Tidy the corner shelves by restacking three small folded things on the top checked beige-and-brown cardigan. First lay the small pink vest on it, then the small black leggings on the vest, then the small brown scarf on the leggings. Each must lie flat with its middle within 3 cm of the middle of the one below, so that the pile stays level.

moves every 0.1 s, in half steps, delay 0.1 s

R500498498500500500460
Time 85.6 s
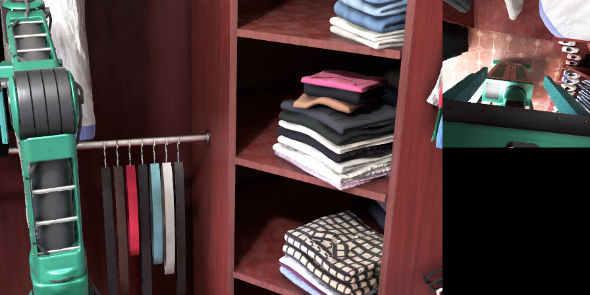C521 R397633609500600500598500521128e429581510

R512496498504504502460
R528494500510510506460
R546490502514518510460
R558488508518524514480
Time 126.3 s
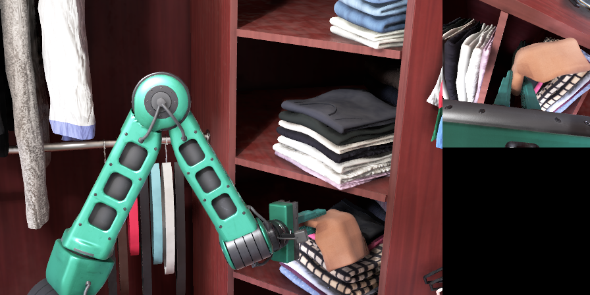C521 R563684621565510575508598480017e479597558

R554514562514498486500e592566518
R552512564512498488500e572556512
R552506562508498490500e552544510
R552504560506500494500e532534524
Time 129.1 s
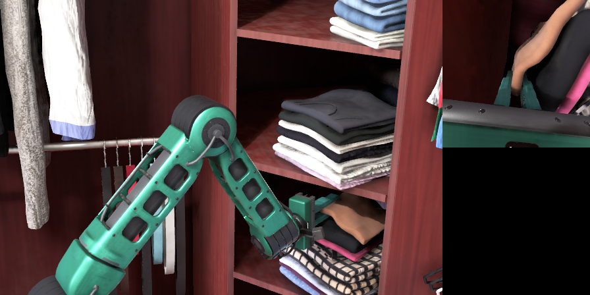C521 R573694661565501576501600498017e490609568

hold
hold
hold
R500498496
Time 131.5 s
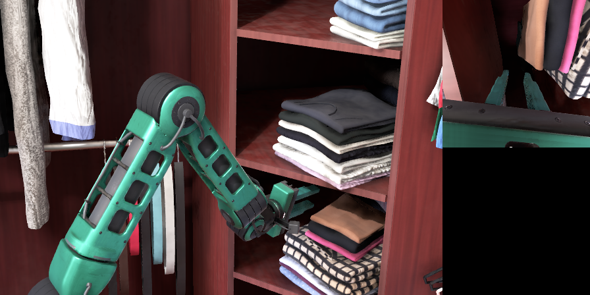C521 R556689658564513576475597504036e473595560

R428482422482498494500
R430484430484496494500
R444484438486498496500
R462490454490498498500
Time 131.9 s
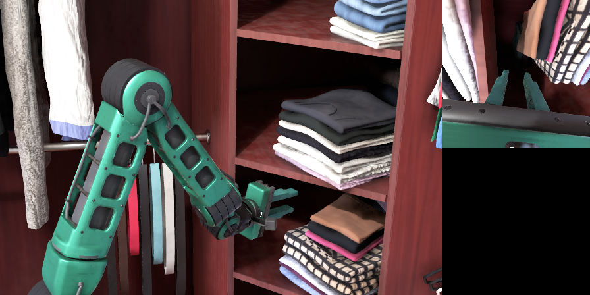C521 R540685643564520575479598492036e458586550

R480494474494498498500
hold
hold
hold
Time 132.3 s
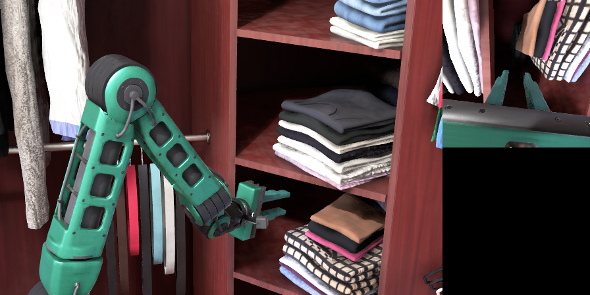C521 R538685641563521575480597490036e455585547

hold
hold
hold
R504500494
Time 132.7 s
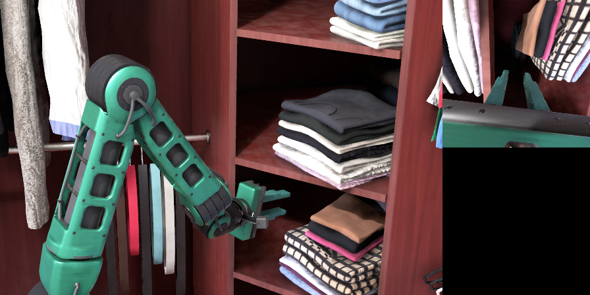C521 R538685641563521575480597490036e455585547

hold
hold
hold
hold
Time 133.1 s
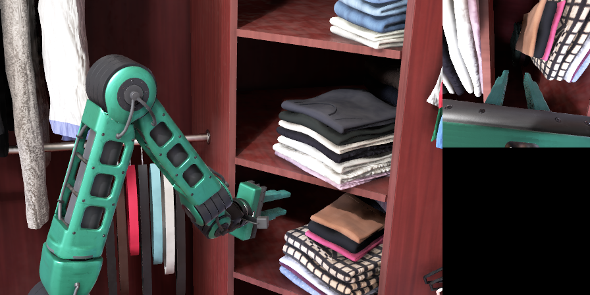C521 R539685641563521575480597490036e455585547

hold
hold
hold
hold
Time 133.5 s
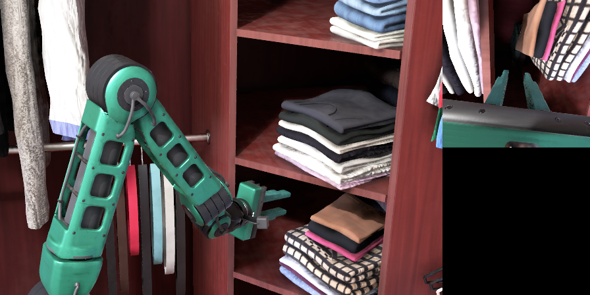C521 R539685641563521575480597490036e455585547

hold
hold
hold
hold
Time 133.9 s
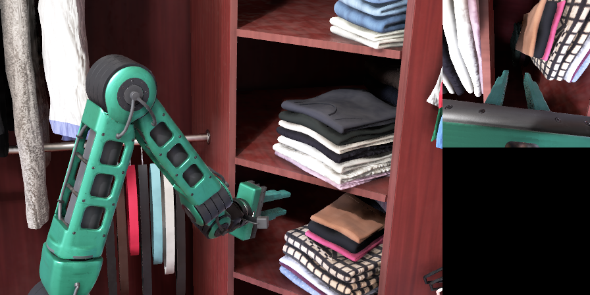C521 R539685641563521575480597490036e455585547

hold
hold
hold
hold
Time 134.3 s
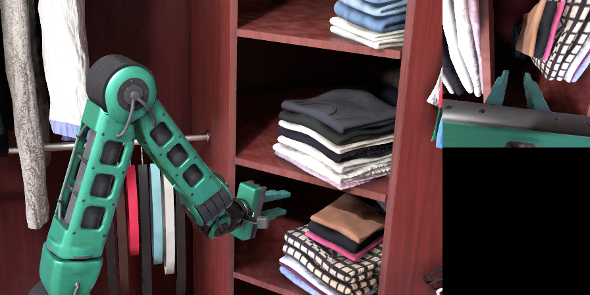C521 R539685641563521575480597490036e455585547

done
